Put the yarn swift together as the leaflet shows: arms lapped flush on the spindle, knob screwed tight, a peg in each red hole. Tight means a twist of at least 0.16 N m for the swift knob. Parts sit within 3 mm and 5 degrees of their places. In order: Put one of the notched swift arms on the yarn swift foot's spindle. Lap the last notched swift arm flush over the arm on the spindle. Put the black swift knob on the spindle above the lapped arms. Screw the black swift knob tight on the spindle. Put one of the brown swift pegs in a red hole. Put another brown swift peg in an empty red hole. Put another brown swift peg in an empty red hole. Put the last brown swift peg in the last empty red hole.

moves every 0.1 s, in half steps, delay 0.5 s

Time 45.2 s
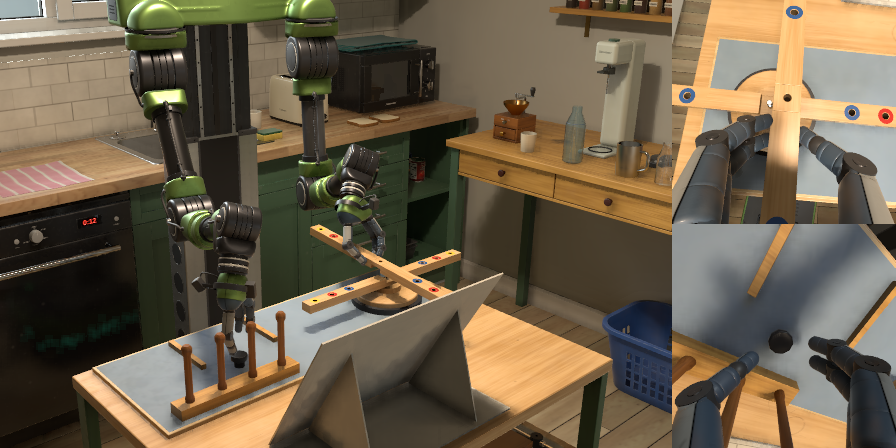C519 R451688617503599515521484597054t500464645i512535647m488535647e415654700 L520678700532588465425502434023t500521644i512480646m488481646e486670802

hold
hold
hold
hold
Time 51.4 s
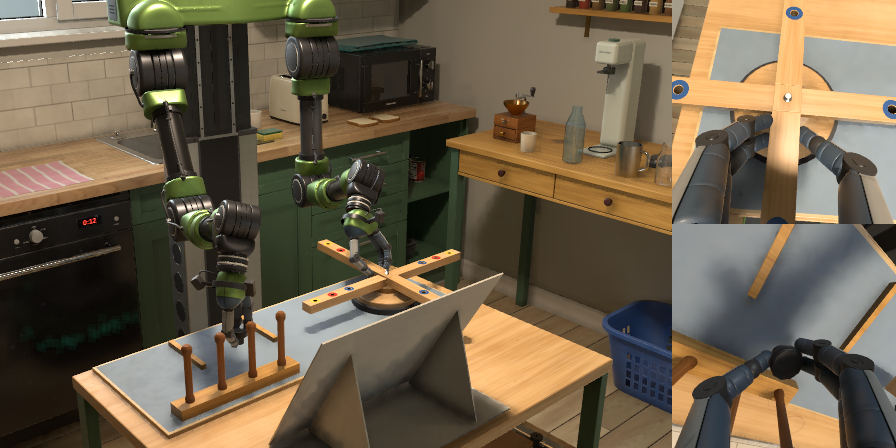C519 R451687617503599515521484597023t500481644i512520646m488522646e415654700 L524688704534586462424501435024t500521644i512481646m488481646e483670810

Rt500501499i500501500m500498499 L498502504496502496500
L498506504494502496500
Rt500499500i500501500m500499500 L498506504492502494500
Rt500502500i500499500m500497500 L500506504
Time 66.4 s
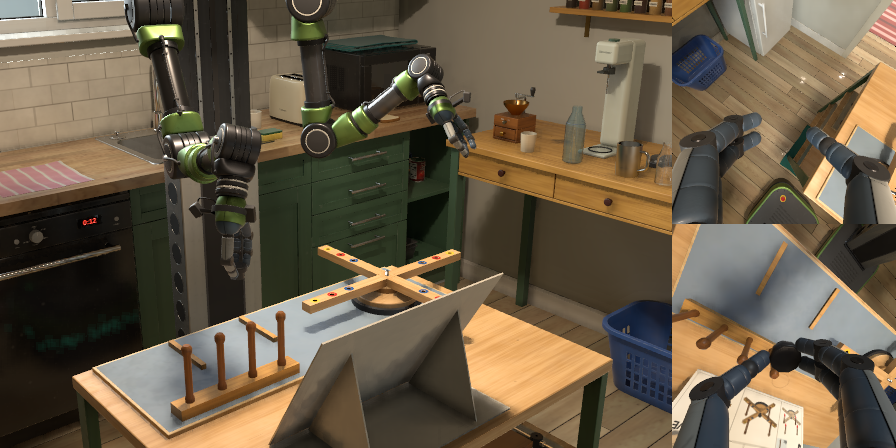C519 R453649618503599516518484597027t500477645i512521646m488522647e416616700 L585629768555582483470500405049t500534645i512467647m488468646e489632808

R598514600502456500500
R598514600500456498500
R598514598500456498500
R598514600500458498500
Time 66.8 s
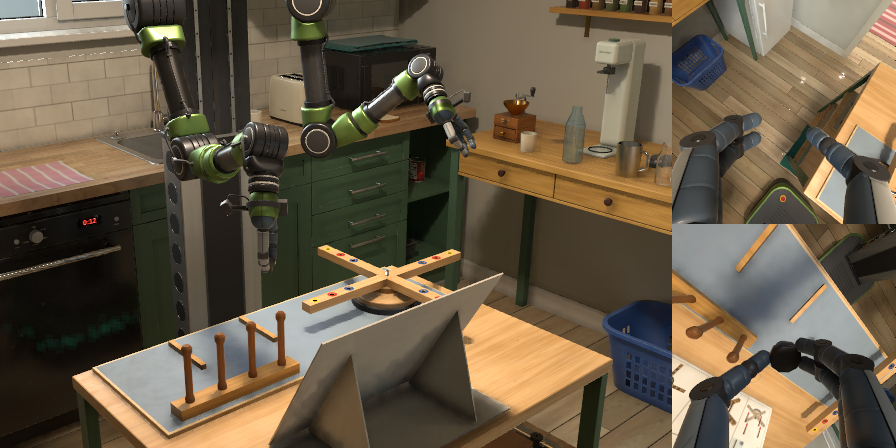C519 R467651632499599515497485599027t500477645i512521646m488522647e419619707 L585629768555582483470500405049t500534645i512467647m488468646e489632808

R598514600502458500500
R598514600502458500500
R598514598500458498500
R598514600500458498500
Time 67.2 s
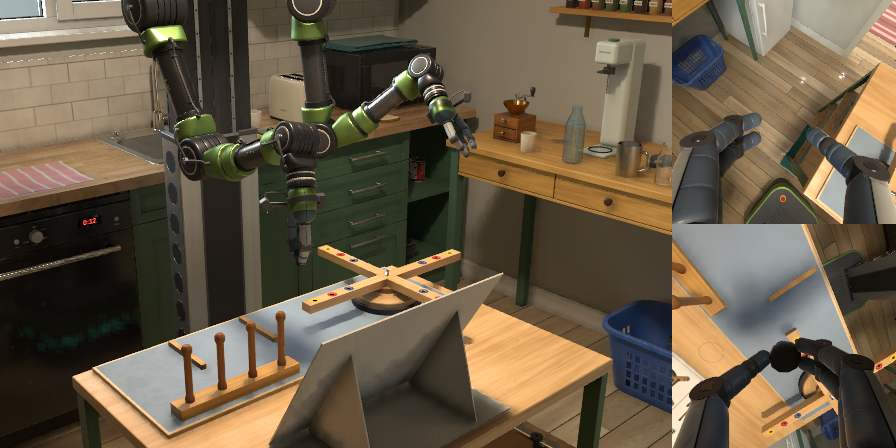C519 R484654648495599515473484595027t500477645i512521646m488522647e423621715 L585629768555582483470500405049t500534645i512467647m488468646e489632808

R598514600500458498500
R596514600500460498500
R594514596500460498500
R590516590500464498500
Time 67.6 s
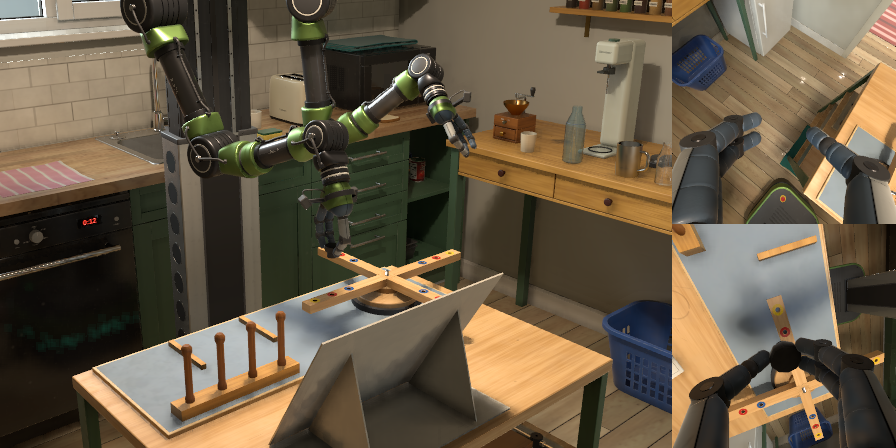C519 R500657665491599514451483585027t500477645i512521646m488522647e428621720 L585629768555582483470500405049t500534645i512467647m488468646e489632808

R575522577500472498500
R559526559502480498500
R539530539
R522528524
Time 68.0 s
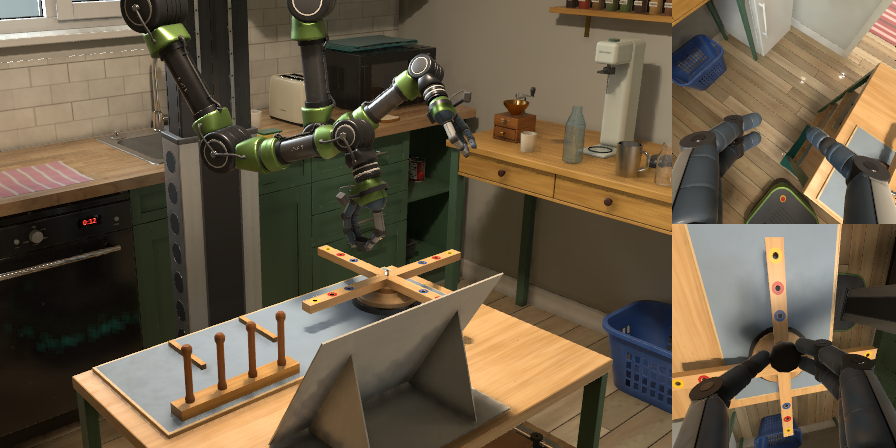C519 R517659681488599511432484571027t500477645i512521646m488522647e434619725 L585629768555582483470500405049t500534645i512467647m488468646e489632808

R510522514
R502514506
R498506502
hold
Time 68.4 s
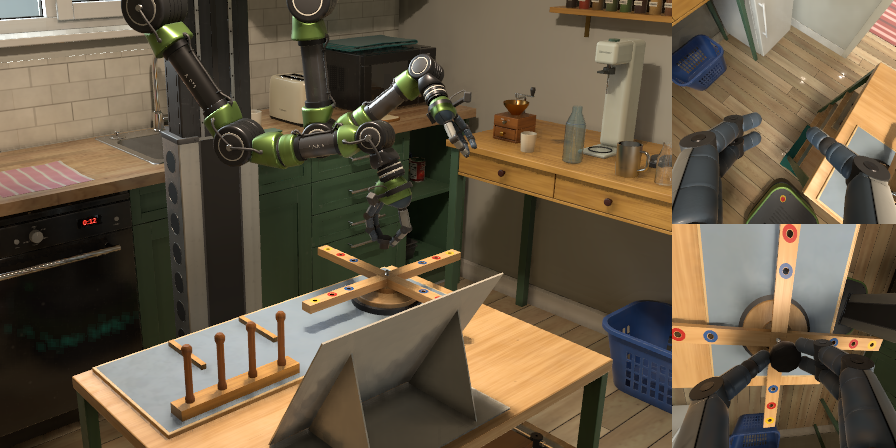C519 R530663693487599509421484559027t500477645i512521646m488522647e442616729 L585630768555582483470500405049t500534645i512467647m488468646e489632808

hold
hold
hold
hold
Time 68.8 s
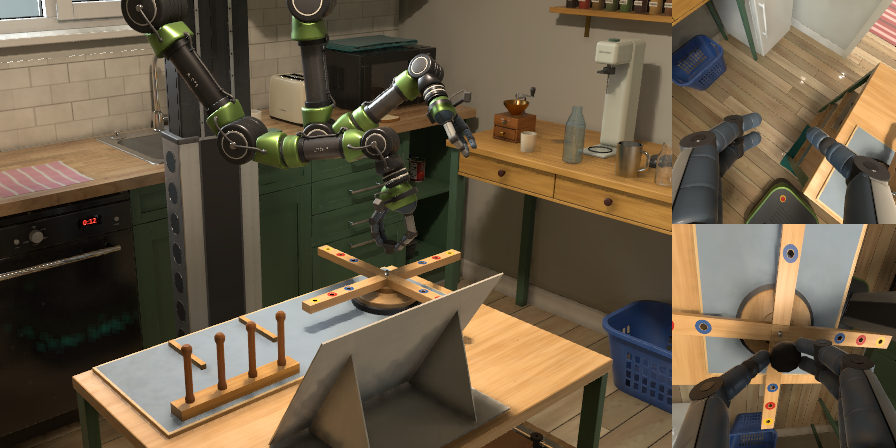C519 R532667696487599510420484558027t500477645i512521646m488522647e443615729 L585629768555582483470500405049t500534645i512467647m488468646e489632808

R496496500
Rt500509498m500490497
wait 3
Rt500508498i500495499m500492497
hold
Rt500507498
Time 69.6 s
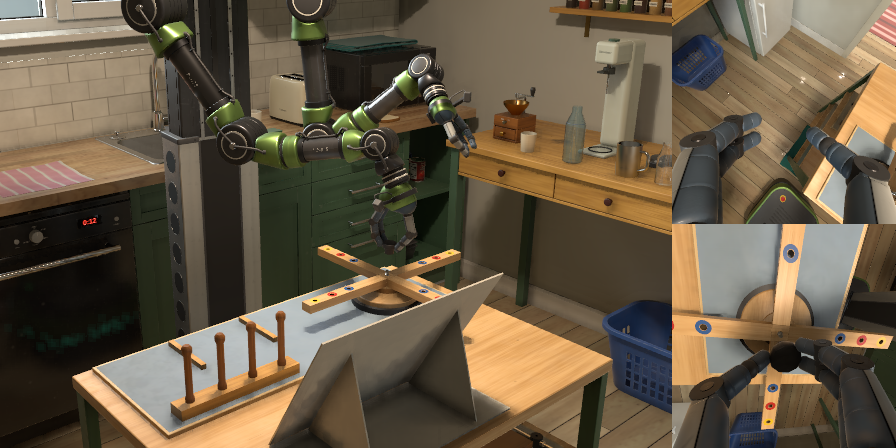C519 R532667696487599510420484558027t500477645i512521646m488522647e443615729 L585629768555582483470500405049t500534645i512467647m488468646e489632808

hold
Rm500493498
hold
hold
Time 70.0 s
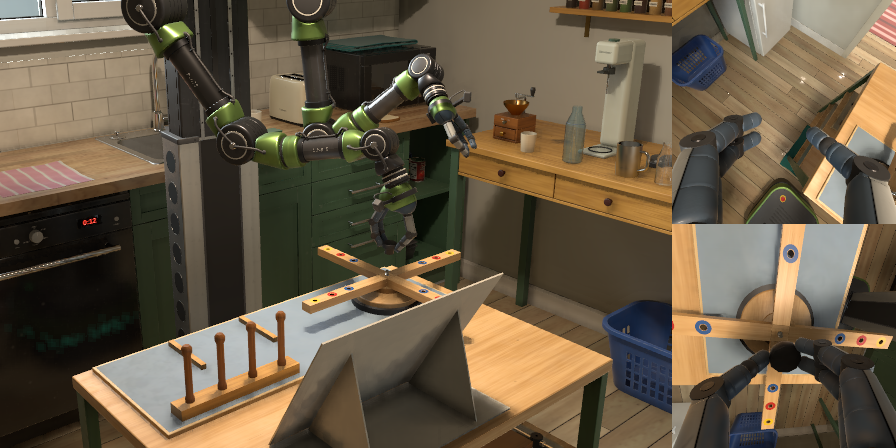C519 R532667696487599510420484559027t500477645i512520646m488522646e443615729 L585629768555582483470500405049t500534645i512467647m488468646e489632808

R496508500
R494518502
R492534502
R490542502
R492544502
R494536502
R494528502498500498500
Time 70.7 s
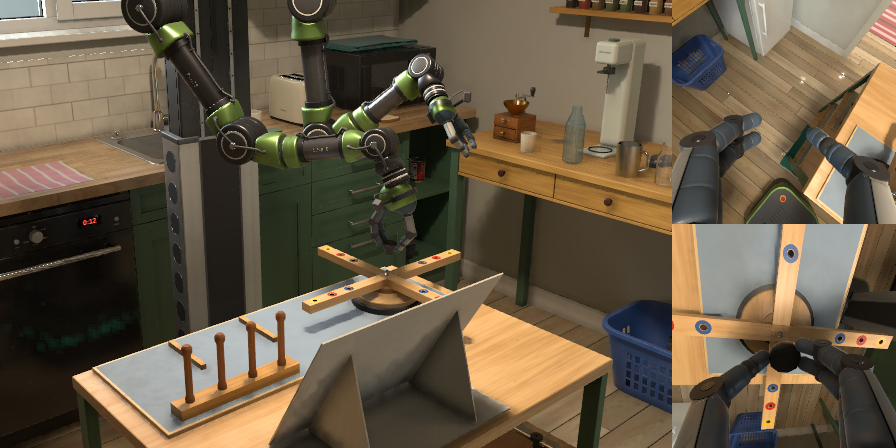C519 R532667696487599510420484558027t500477645i512520646m488522646e443615729 L585629768555582483470500405049t500534645i512467647m488468646e489632808

R496520502
R496516502
R498512500
R498510500
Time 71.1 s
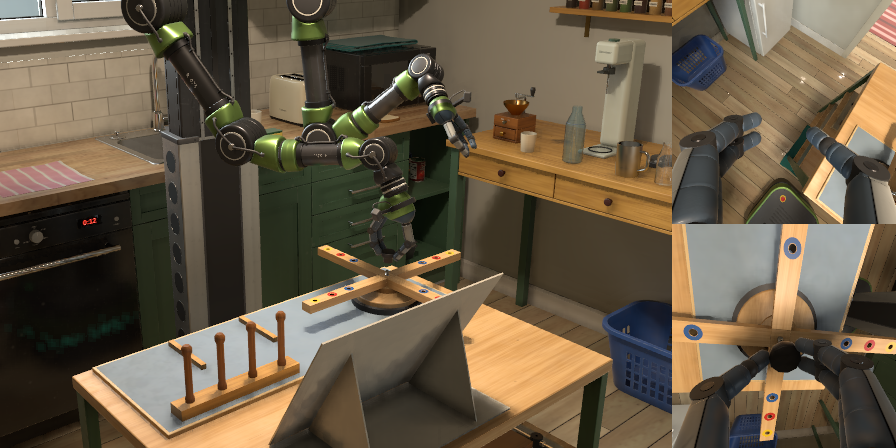C519 R531674696487599510421484558027t500477645i512520646m488522646e442615730 L585629768555582483470500405049t500534645i512467647m488468646e489632808

R498506500
hold
hold
hold
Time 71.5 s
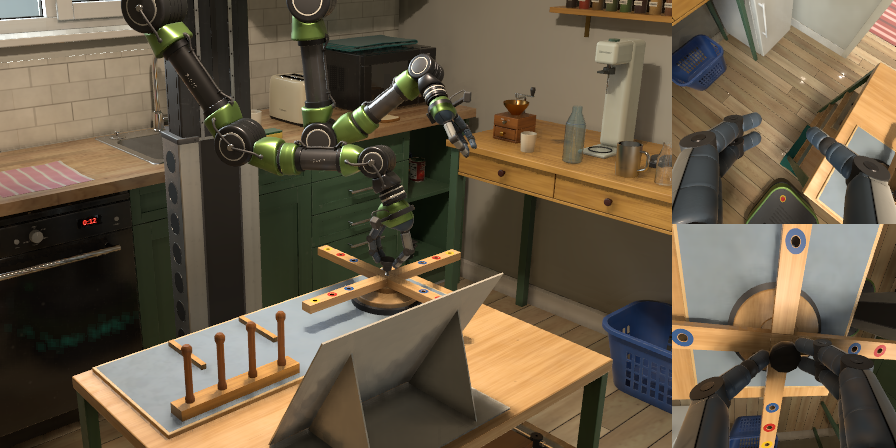C519 R531678696488599509420485559027t500477645i512520646m488522646e442616730 L585629768555582483470500405049t500534645i512467647m488468646e489632808

R496502500
R496504500500504500500
R496504500500520500500
R496502500500540500500
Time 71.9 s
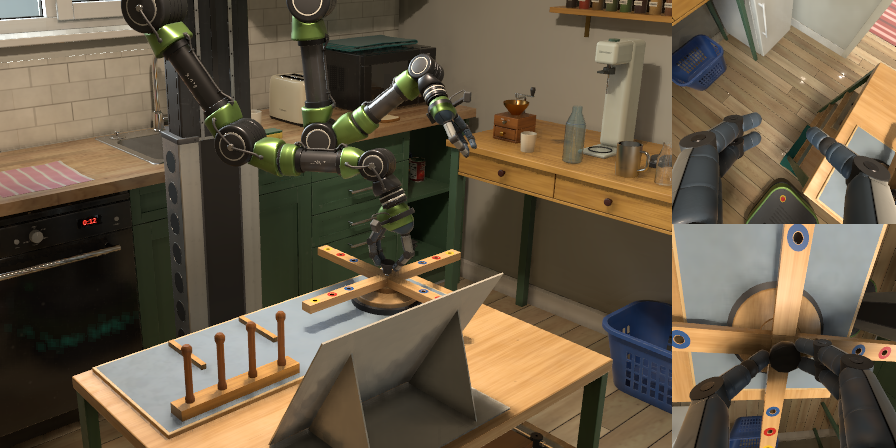C519 R531680696488599509420485559027t500477645i512520646m488522646e442616730 L585629768555582483470500405049t500534645i512467647m488468646e489632808

R496502500502568500500
R496502500502592500500
R494502500500616500500
R494500500500630500500
R496500502500640500500t500508498m500491498
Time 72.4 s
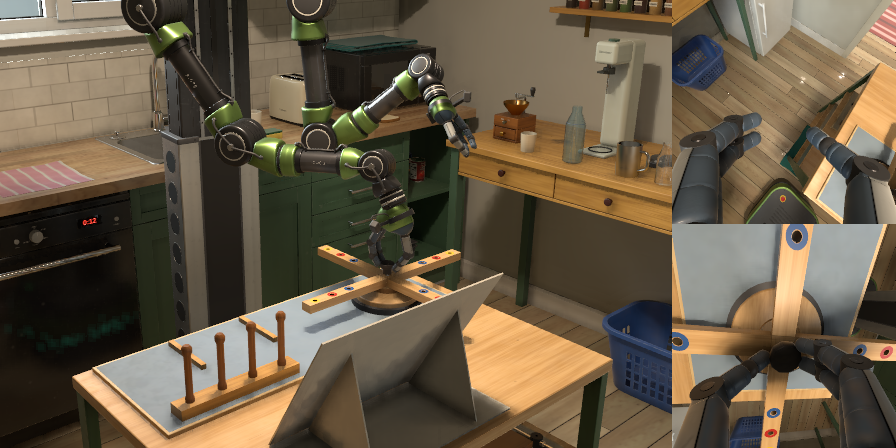C519 R531680696488599509422485561027t500477645i512521646m488522646e442616730 L585629768555582483470500405049t500534645i512467647m488468646e489632808

R496500502500642500500
R496500502500644502500
R498500502500644502500
R498502502500644502500
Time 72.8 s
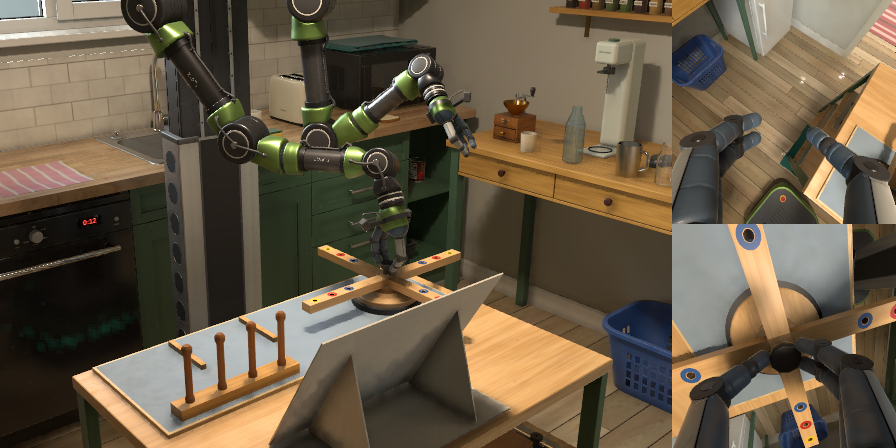C519 R531680696494599515457484589027t500477645i512521646m488522646e444614730 L585629768555582483470500405049t500534645i512467647m488468646e489632808

R498500502500644500500
R500500502500644500500
R500500500502644500500t500508498m500493498 L498498500
R502500500502644500500
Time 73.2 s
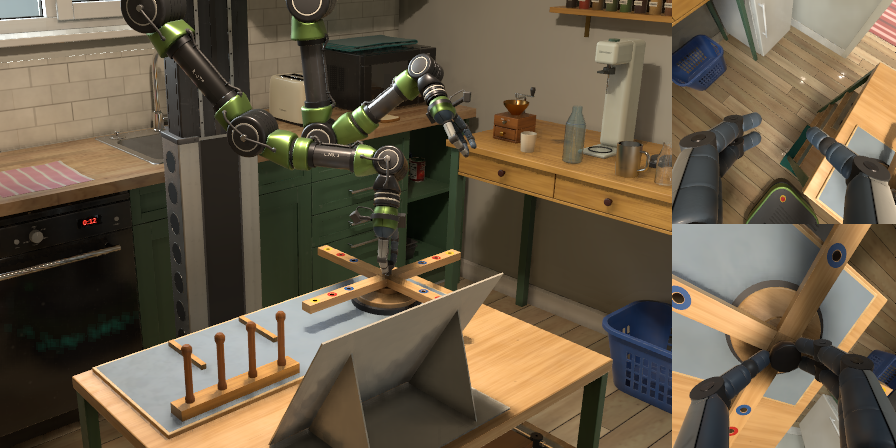C519 R530680696507599515533484593027t500477645i512521646m488522646e451609729 L585629768555582483470500405049t500534645i512467647m488468646e489632808

R502500500502644500500
R500500500502644500500
R500502498502644500500
R500502498502644498500
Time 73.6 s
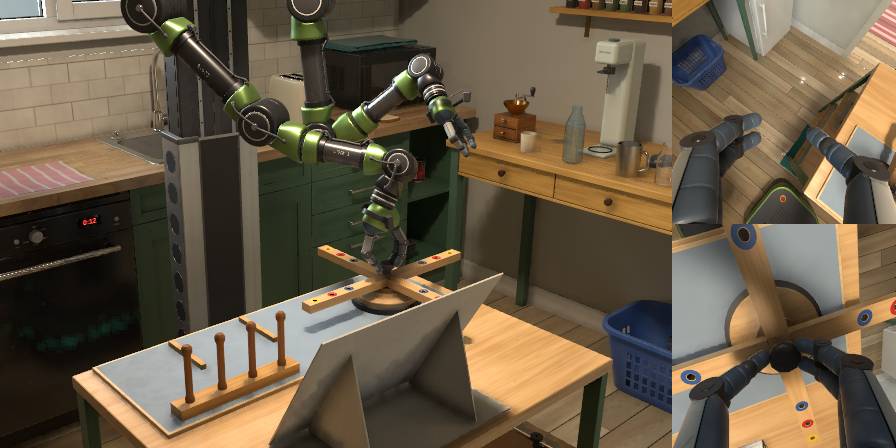C519 R530680697516599505591484539027t500477645i512520646m488522646e457602726 L585629768555582483470500405049t500534645i512467647m488468646e489632808

R500500498502644498500
R500502496502644498500
R500502496500644498500
R500502496500644498500
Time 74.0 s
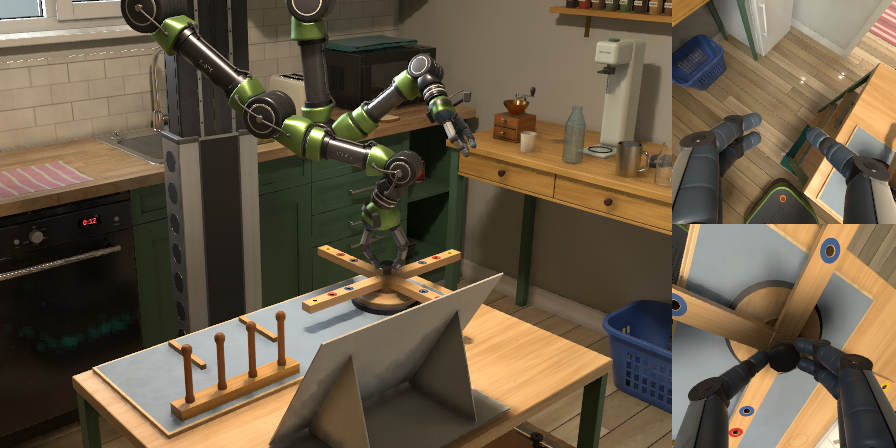C519 R530680697515599493591484461027t500476645i512519646m488521646e460597722 L585629768555582483470500405049t500534645i512467647m488468646e489632808

R500502496500644498500
R500502496500644496500
R498502496500642496500
R498502496500626496500
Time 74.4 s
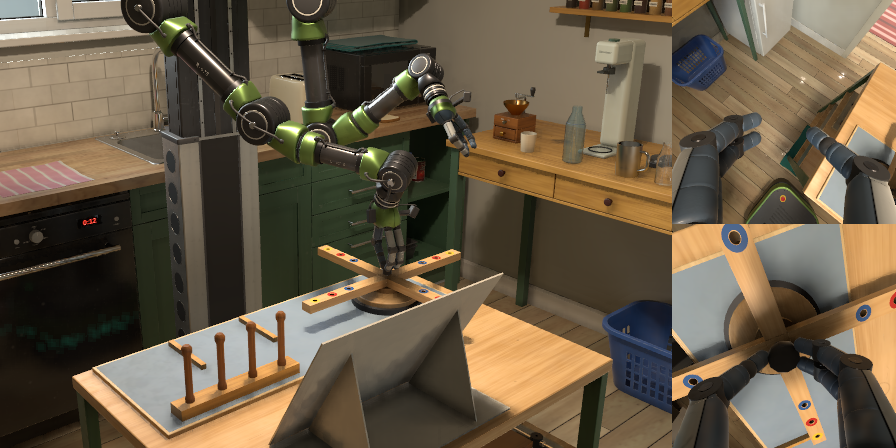C519 R531680697505599484534484407027t500476645i512519646m488521646e456602721 L585629768555582483470500405049t500534645i512467647m488468646e489632808

R498502496500604498500
R498502498500566498500
R498500498498534498500
R496500498498512498500
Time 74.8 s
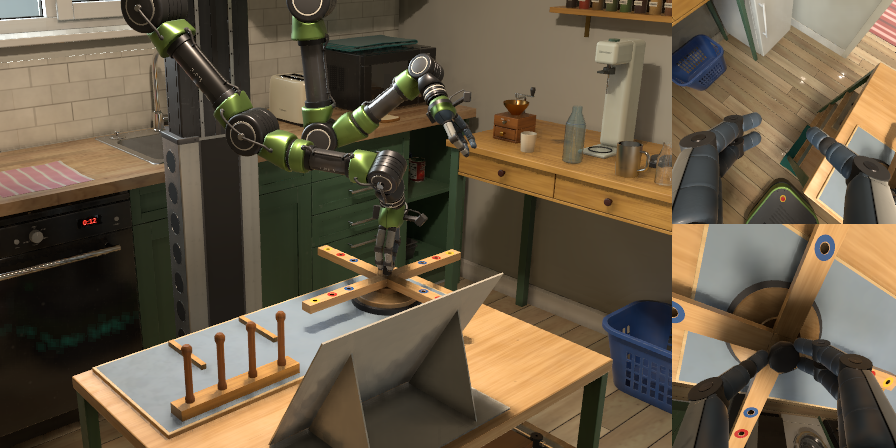C519 R531680697492599485456483412027t500475645i512519646m488521646e449609723 L585629768555582483470500405049t500534645i512467647m488468646e489632808

hold
hold
hold
R496502498500498500500t500505499i500498499m500497499
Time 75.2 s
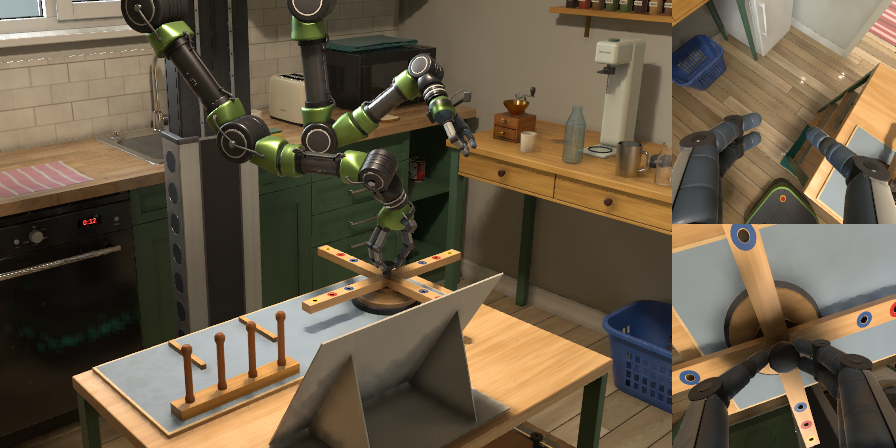C519 R531680696486599493412484455027t500476645i512519646m488521646e444613725 L585629768555582483470500405049t500534645i512467647m488468646e489632808

R496502498500492500500t500499500i500499500m500499500
R496502500500474500500t500498500i500501500m500501500
R496502500500448500500t500497500i500503500m500503500
R496500500500412500500t500497500i500504500m500504500
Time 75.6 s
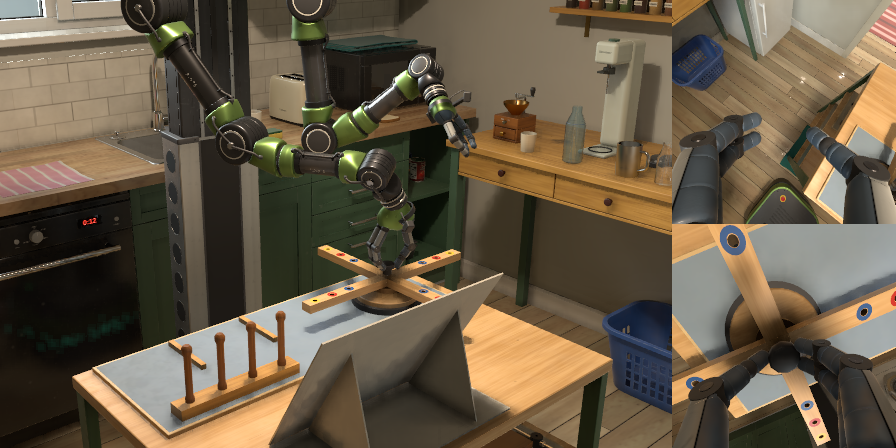C519 R531680696486599493410484459027t500476645i512520646m488521646e443614726 L585629768555582483470500405049t500534645i512467647m488468646e489632808

R496498502500380500500t500495500i500508500m500506500
R496496504500360500500t500495500i500507500m500505500
R496498506500354500500t500496500m500504500
R496496504500352500500t500501500
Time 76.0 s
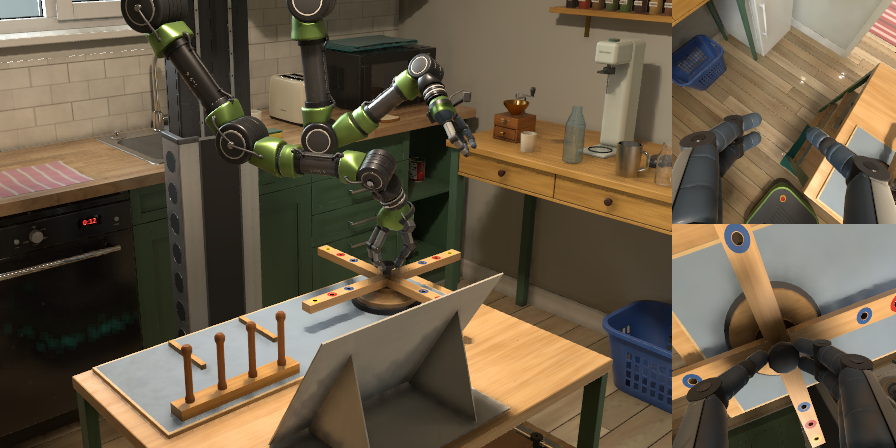C519 R531681696486599492413484453031t500474645i512520646m488522646e443614726 L585629768555582483470500405049t500534645i512467647m488468646e489632808

R496496502502352500500t500502500
R494496502502352502500
R494498502502352502500
R494498502500352502500
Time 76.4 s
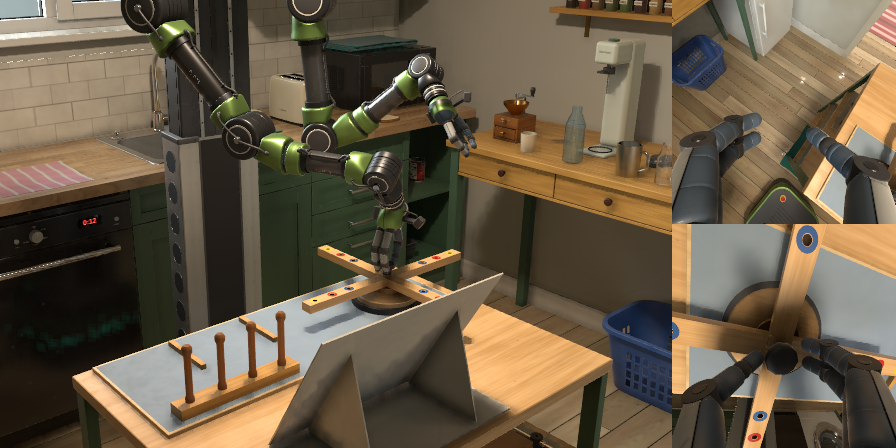C519 R531681696494599484461483409042t500468645i512528646m488528646e448610723 L585629768555582483470500405049t500534645i512467647m488468646e489632808

R494496500500350502500
R494496500500350502500
R494496498500350502500
R494498500500352502500
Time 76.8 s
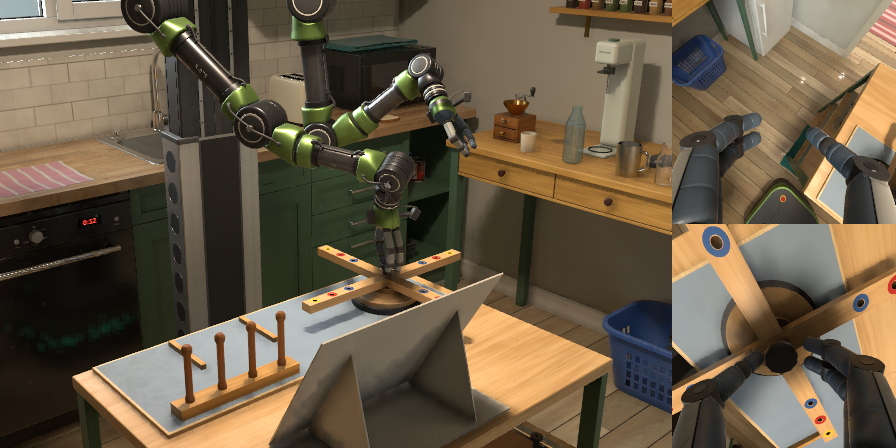C519 R531681696507599485542483411043t500469645i512529646m488529646e455602721 L585629768555582483470500405049t500534645i512467647m488468646e489632808

R494498500498352502500
R496498498498352500500
R496498498498350500500
R498498498498350500500
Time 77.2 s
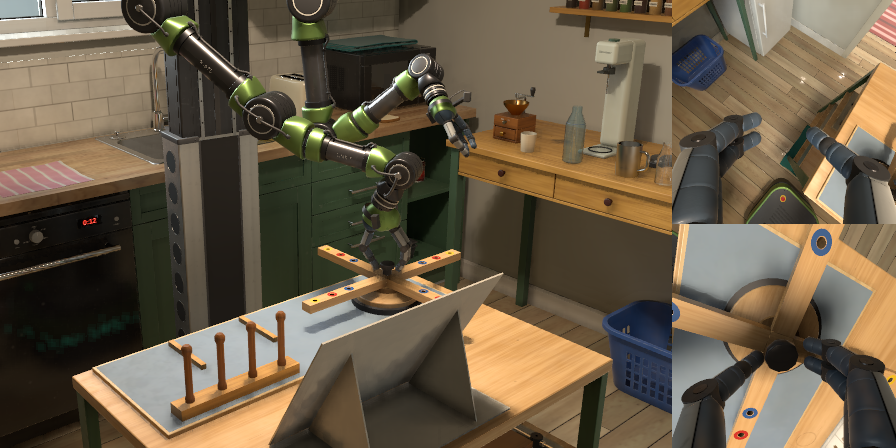C519 R531681696516599495595483473043t500469645i512529646m488529646e460597722 L585629768555582483470500405049t500534645i512467647m488468646e489632808

R498498498498350500500
R500498498498352500500
R500498498498354500500
R500498500498370500500
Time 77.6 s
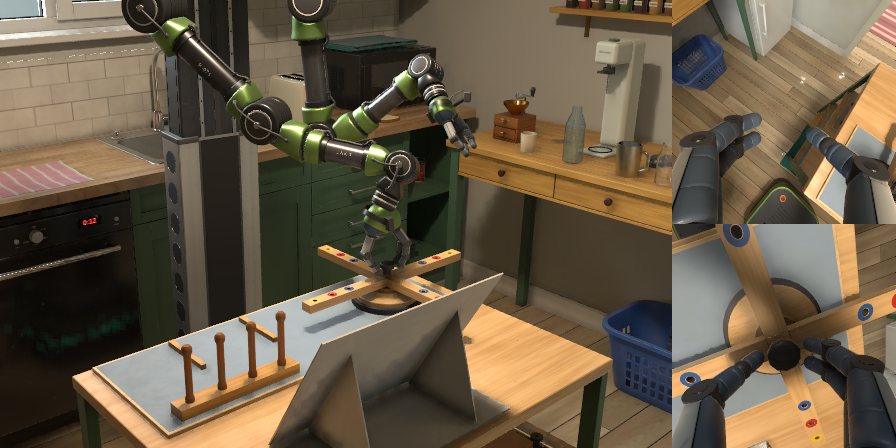C519 R531681696514599509583483554043t500469645i512529646m488529646e458602726 L585629768555582483470500405049t500534645i512467647m488468646e489632808

R498498498498394498500
R498498500498432498500
hold
hold
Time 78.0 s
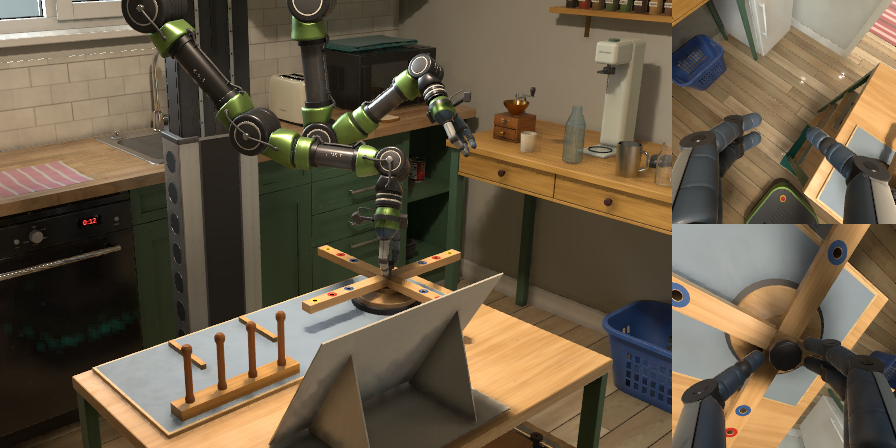C519 R531681696502599516514484598043t500469645i512529646m488529646e451609729 L585629768555582483470500405049t500534645i512467647m488468646e489632808

hold
hold
hold
hold
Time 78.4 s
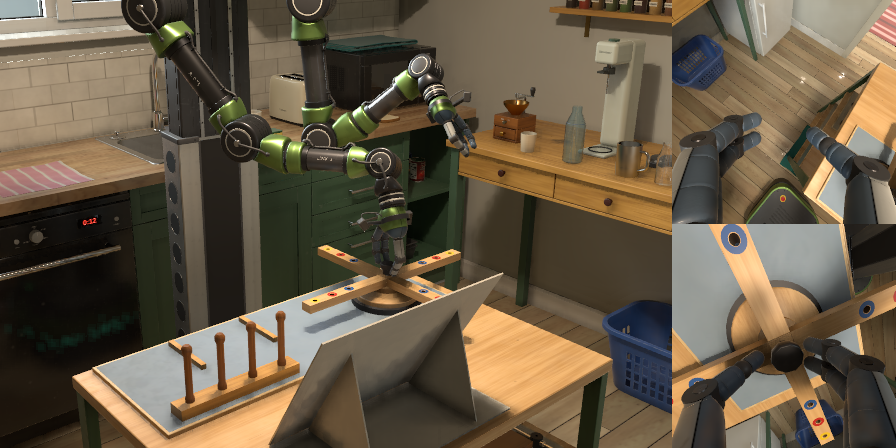C519 R531681696493599514459484590043t500469645i512529646m488529646e445613730 L585629768555582483470500405049t500534645i512467647m488468646e489632808

hold
R496500502
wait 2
Rt500505500i500495500m500495500
R498498500500502500500
R496498500500504500500t500505500
Rt500505500i500495500m500496500
